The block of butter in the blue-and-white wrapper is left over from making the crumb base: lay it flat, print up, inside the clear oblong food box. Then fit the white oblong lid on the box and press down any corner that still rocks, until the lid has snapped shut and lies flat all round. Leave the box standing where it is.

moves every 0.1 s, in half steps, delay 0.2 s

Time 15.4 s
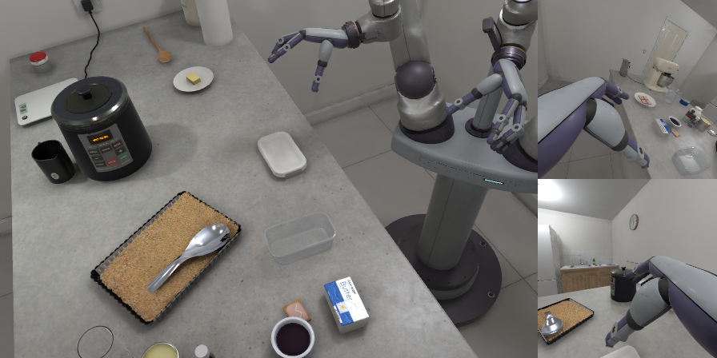C548 R501667484438562452421451537106t516488636i528615637m505616638r482616634 L589666425427557462461509591106t517512636i528385637m505384638r482384634

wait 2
Rr501490502
Rr504459498
Rr506431479
Rr505430459
Rr503457464
Rr501481473
Rr500494487
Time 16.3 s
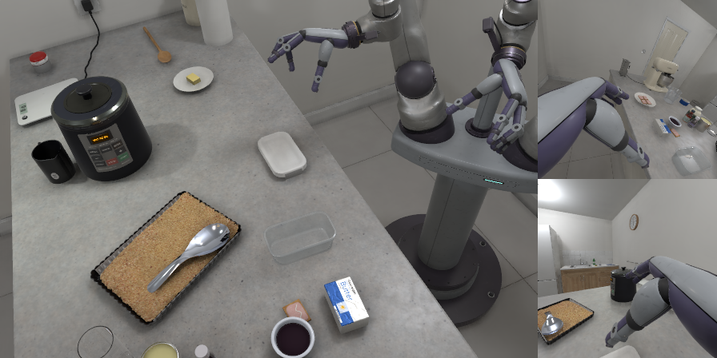C548 R501667484438562452421451537106t516488636i528615637m505616638r489541609 L589666425427557463461509591106t517512636i528385637m505384638r482384634

Rr500497492
R497494489499496502500r500499496
R495484471499492506500
R492472448498486511500
R491462428499480513500
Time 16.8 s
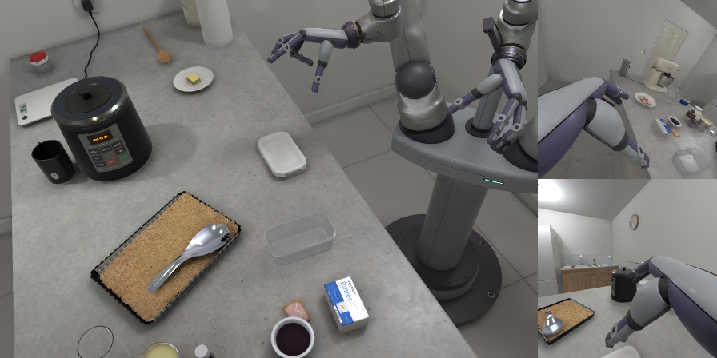C548 R500666482439562451421450536106t516488636i528615637m505616638r489531589 L589666425427557463461509591106t517512636i528385637m506384638r482384634

R492460418499476516500
R495458410498472518500
R499458407498470518500
R503460405501470517500
R506464403503470518500
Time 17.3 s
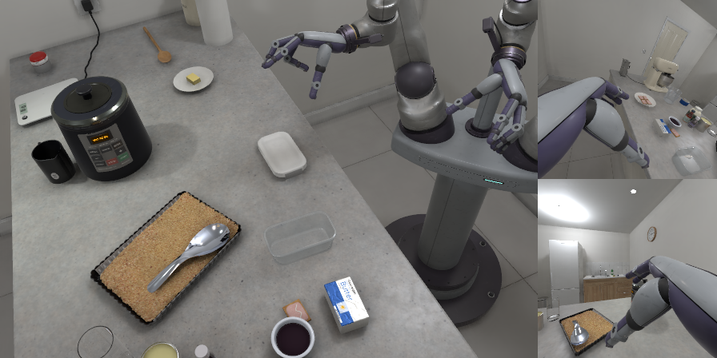C548 R498656461443553438423439519106t516488636i528615637m505616638r489531588 L589666425427557462461510591106t517512636i528385637m506384638r482384634

R510468400503470518500
R515474404503470518500
R520478404506468518500
R524482404507468516500
R526488405508468517500
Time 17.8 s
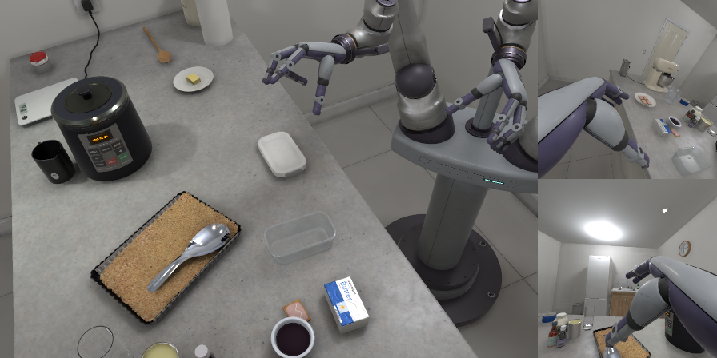C548 R501647433454548425432427496106t516488636i528615637m505616638r489531588 L589666425427557462460510591106t517512636i528385637m505384638r482384634

R530496406510468518500
R532502411511468516500
R532508414512468515500
R533514417514470516500
R534520422517472515500
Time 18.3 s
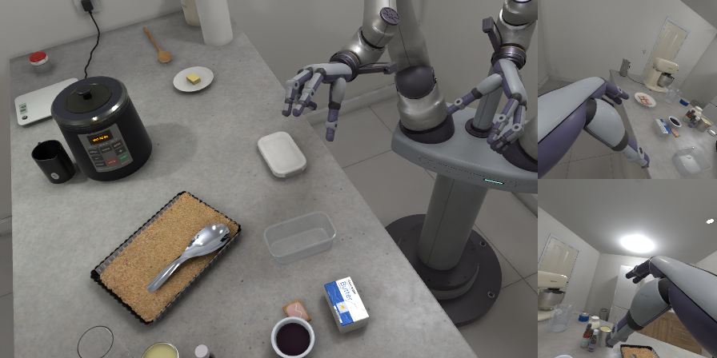C548 R509645408470550419448420470106t516488636i528615637m505616638r489531588 L589666425427557462460510591106t517512636i528385637m505384638r482384634

R535526425518472516500
R534534427518472516500
R532538433519474514500
R532544437522474514500
R529548442524476515500
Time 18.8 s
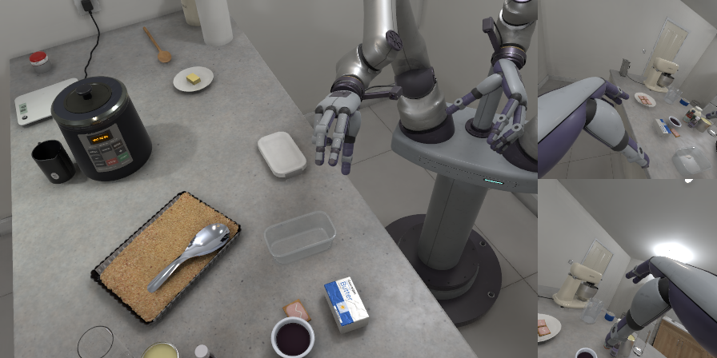C548 R518653387482560422471421446106t516488636i528615637m505616638r489531588 L589666425427557462460510591106t517512636i528385637m506384638r482384634

R526550448524478515500
R525556452525480516500
R522560457525480516500
R520560461525482516500
R515564465527484517500
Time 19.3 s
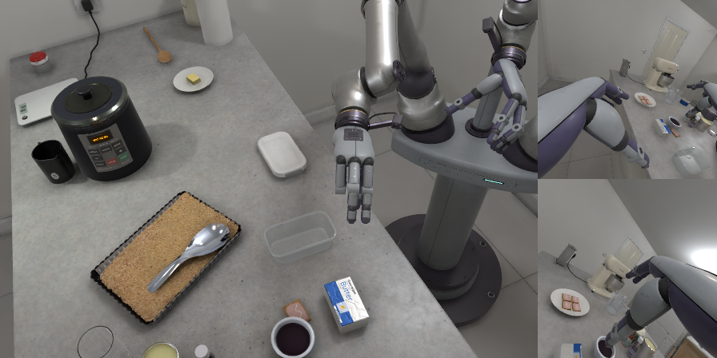C548 R525668373488575435495435424106t516488636i528615637m505616638r489531588 L589666425427557462460510591106t517512636i528385637m505384638r482384634

R510566469527486517500
R505568473530486516500
R502566478530488516500
R497568482529490518500
R495570485529492518500
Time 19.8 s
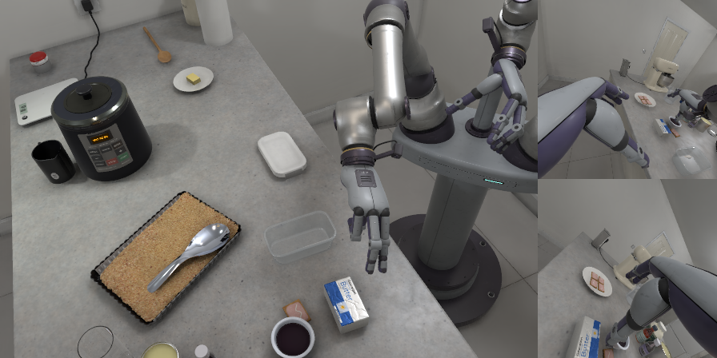C548 R528686365484588456516458411106t516488636i528615637m505616638r489531588 L589666425427557462461510591106t517512636i528385637m505384638r482384634

R490568489531494519500
R486564492530494521500
R481562493528496520500
R479558492524498518500
R480546487516498512500
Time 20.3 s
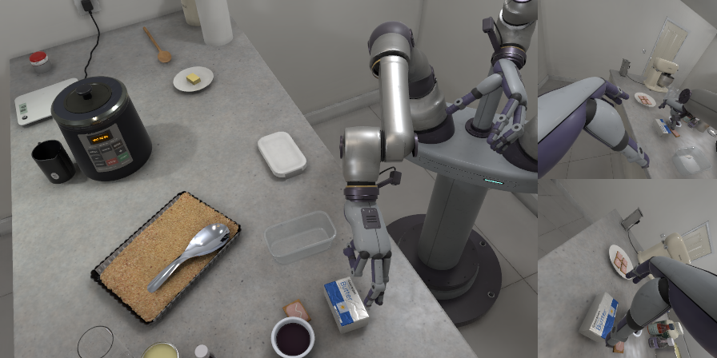C548 R525705363470593480527489404106t516488636i528615637m505616638r489531588 L589666425427557462461510591106t517512636i528385637m506384638r482384634

R481532481
R486518484502500501500
hold
R498500499
hold
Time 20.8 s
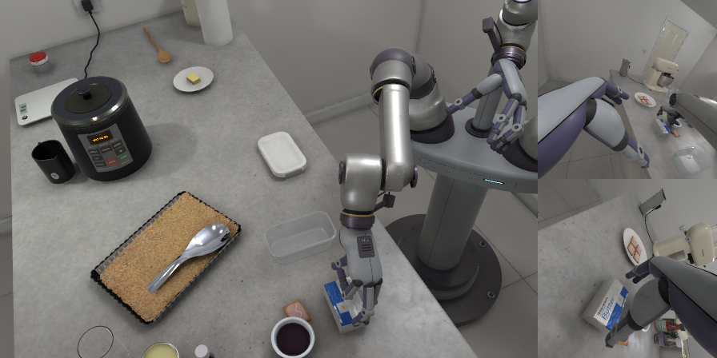C548 R520714360464593490529500404106t516488636i528615637m505616638r489531588 L589666425427557462461509591106t517512636i528385637m506384638r482384634

hold
R500508500
R498520499
R495528497
R495530497
R494526499499500502500
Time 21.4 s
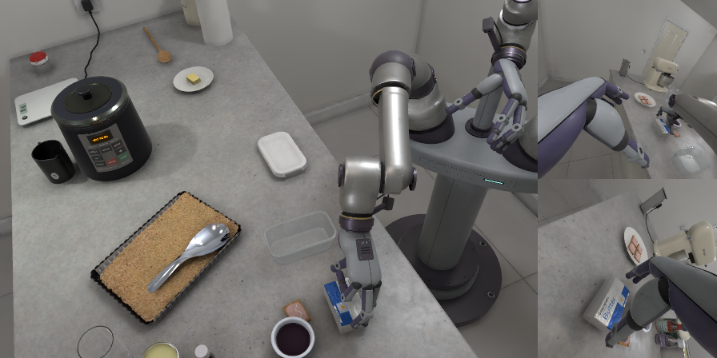C548 R520717360464593490529500404106t516488636i528615637m506616638r489531588 L589666425427557463461509591106t517512636i528385637m506384638r482384634

R494524499
R497514498
hold
hold
Rt500503501i500497501m500497500
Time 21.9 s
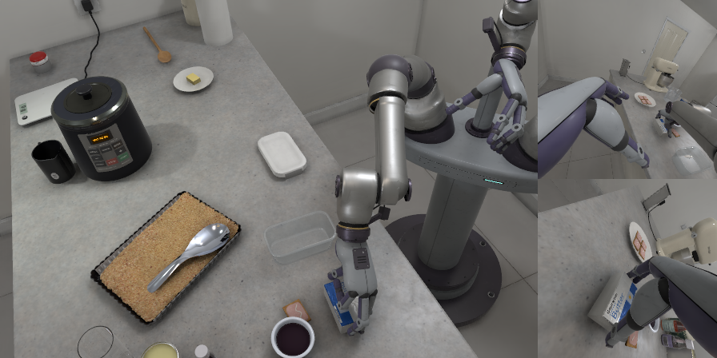C548 R518722359464593489528500404106t516488636i528615637m505616638r489531588 L589666425427557463461509591106t517512636i528385637m506384638r482384634

Rt500505501i500495501m500495500
Rm500495500
Rt500505501i500501500m500495500
Rt500501500m500495500
Rm500495500
Rm500495500
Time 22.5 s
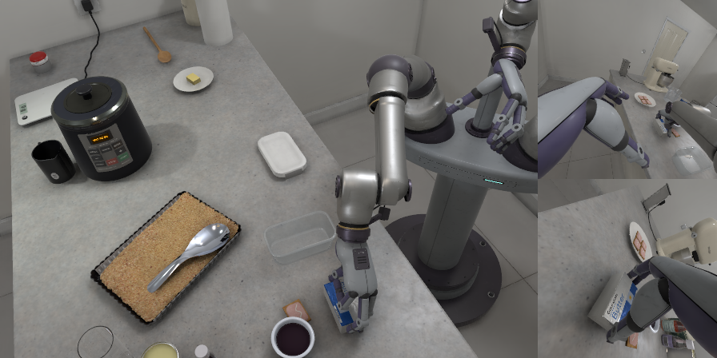C548 R518722359464593489528500404103t517492637i528614638m506609638r489531588 L589666425427557463461509591106t517512636i528385637m506384638r482384634

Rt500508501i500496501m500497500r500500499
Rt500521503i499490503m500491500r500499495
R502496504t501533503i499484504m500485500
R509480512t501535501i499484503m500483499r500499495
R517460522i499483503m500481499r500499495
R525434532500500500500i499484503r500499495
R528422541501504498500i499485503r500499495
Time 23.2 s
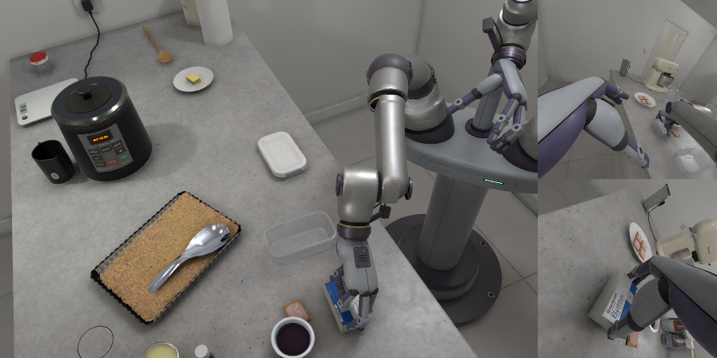C548 R520720361464593489528500404096t517497638i528611639m505607638r489530583 L589666425427557463461509591106t517512636i528385637m505384638r482384634

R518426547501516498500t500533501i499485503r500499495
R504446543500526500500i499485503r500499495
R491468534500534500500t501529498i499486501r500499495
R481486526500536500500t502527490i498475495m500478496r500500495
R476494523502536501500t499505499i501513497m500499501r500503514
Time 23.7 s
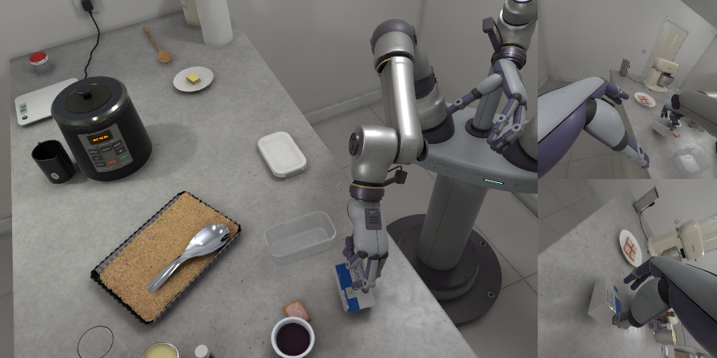C548 R524703372463593494515500401051t517526639i527597641m506590637r489528575 L589666425427557463461509591106t517512636i528385637m505384638r482384634

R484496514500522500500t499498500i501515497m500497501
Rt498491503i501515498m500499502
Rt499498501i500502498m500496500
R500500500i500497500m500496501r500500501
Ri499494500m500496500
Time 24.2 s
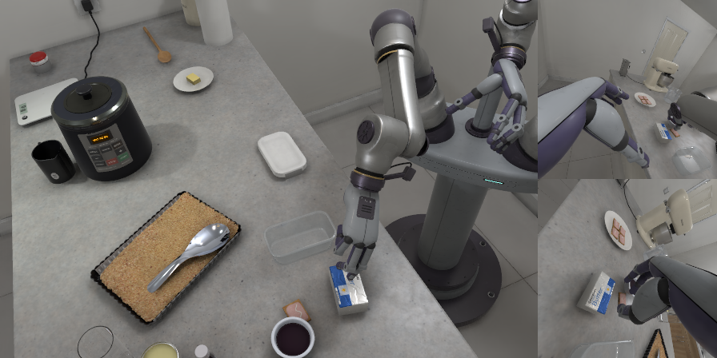C548 R520701376463593502495500400041t517533636i527601638m505580638r489531588 L589666425427557463461509591106t517512636i528385637m505384638r482384634

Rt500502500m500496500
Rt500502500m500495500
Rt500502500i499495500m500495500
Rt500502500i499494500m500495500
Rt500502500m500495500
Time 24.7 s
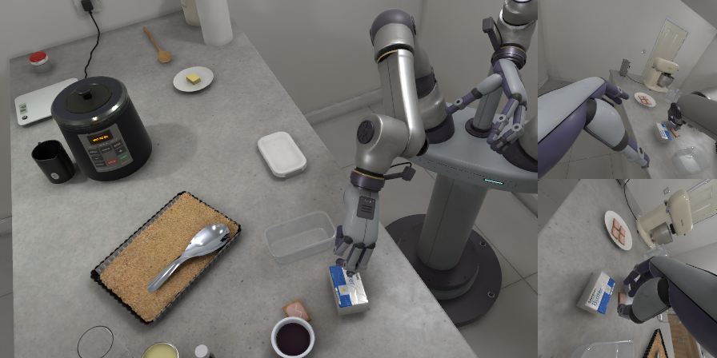C548 R520701376463593502495500400032t516536637i526595638m506574638r489531588 L589666425427557463461509591106t517512636i528385637m506384638r482384634

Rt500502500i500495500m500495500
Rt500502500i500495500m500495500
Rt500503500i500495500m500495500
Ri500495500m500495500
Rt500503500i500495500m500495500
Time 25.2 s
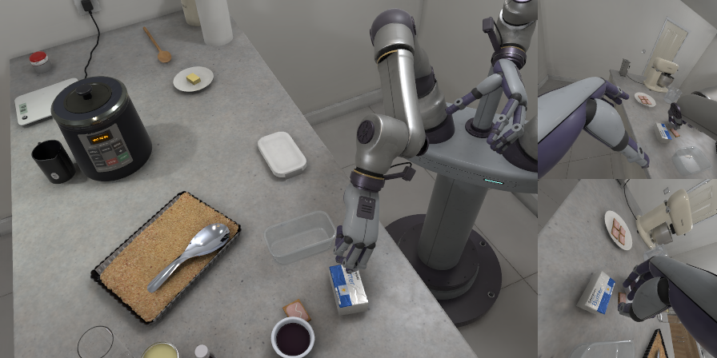C548 R520701376463593502495500400021t517538637i526587638m506566638r489531588 L589666425427557463461509591106t517512636i528385637m505384638r482384634

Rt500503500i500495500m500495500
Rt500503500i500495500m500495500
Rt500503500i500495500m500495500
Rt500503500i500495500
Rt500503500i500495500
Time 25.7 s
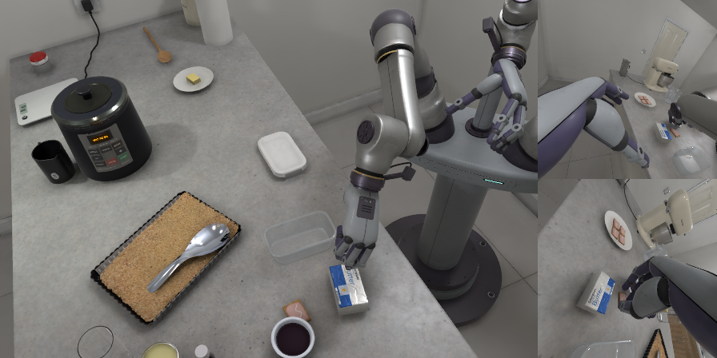C548 R520701376463593502495500400010t517543637i525579638m505558638r489531588 L589666425427557463461509591106t517512636i528385637m506384638r482384634

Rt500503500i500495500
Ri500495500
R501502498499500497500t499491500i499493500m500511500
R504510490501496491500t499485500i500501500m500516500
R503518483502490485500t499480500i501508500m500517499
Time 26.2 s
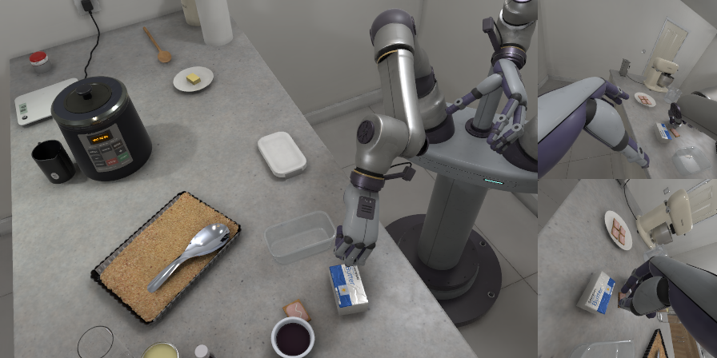C548 R520701376463593502495500400002t517546637i524571638m506556638r489531588 L589666425427557463461509591106t517512636i528385637m506384638r482384634

R503526480502486478500t500480500i501515500m500519500
R503530480501484472500t500481500i502517500m500519500
R503532480502482471500t500481500i502517500m500520500
R502534482501484475500t500481500i502517500m500519500
R500532486t500481500i502518500m500518500
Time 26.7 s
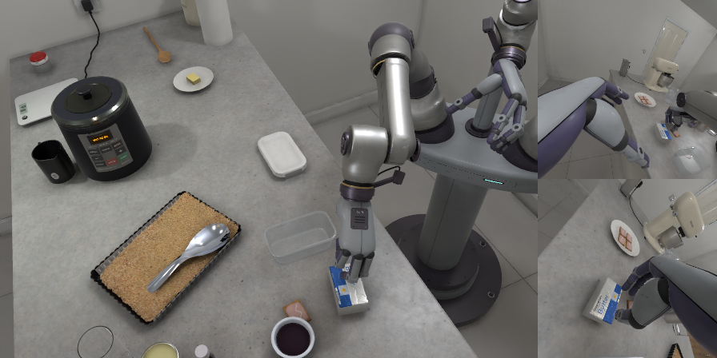C548 R522708371481598499506501400050t516519637i526586638m506585638r489531588 L589666425427557462461509591106t517512636i528385637m506384638r482384634

R496528491500498496500t500481499i501516500m500518500
R498516496t500484498i501515499m500516499
Ri501510499
Rm500505500
Ri500502500
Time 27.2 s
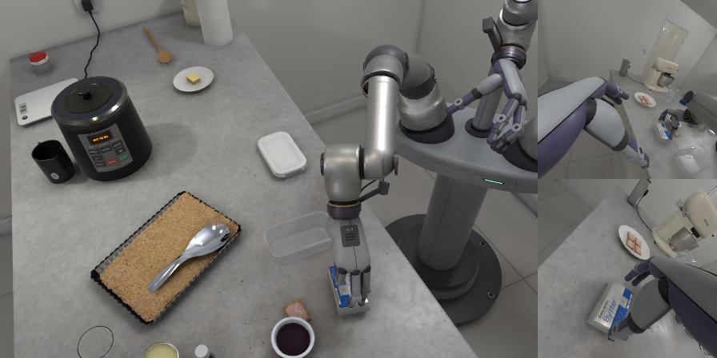C548 R522714369490599499512500401105t516491636i528611638m506612638r489531588 L589666425427557463461509591106t517512636i528385637m506384638r482384634

Ri500501500
hold
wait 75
R500502500
R500512500
R500524500498498499500
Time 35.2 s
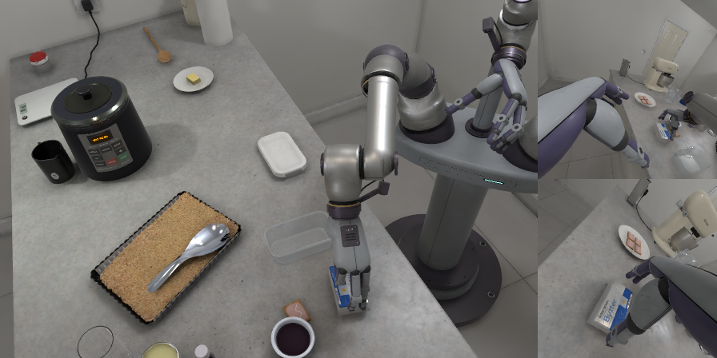C548 R522714369489599499512500401106t516488635i528615637m505615638r489531588 L589666425427557463461509591106t517512636i528385637m505384638r482384634

R499530502
R497528501500500500500
R498524499
R500520500
R500512500
